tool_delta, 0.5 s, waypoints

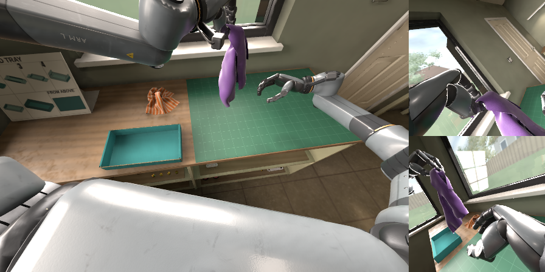R 244 391 415, -79 44 -44, -55 -16 82, 36, tips 17 20 123, 26 73 124, 6 73 124, -15 73 121. L 66 167 444, 38 74 55, -42 67 -61, 0, tips 16 -33 124, 24 -49 125, 6 -49 125, -13 -48 121. Base. Head 10 60. Camera 1419, 0 87 50, 100 0 0

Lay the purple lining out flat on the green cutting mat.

R494563514514544515501t500500500i500499500m500499500r500500500 L500500500500500500500t504467486i499518492m500510494r500500500 B500500500 E499500
